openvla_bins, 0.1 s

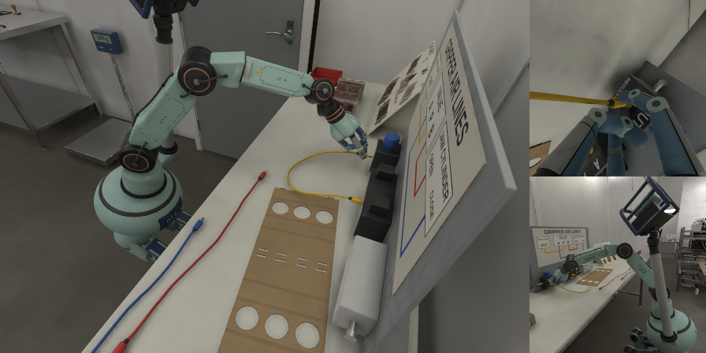R 318 -75 910, 63 70 33, 70 -33 -63, 19, tips 0 28 100, 13 2 145, -12 0 145. Base. Camera 618, 1 -74 -67

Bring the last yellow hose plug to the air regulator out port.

130 128 128 128 128 128 8 128 128 128 128 128 128 128 128 128 128 128 128
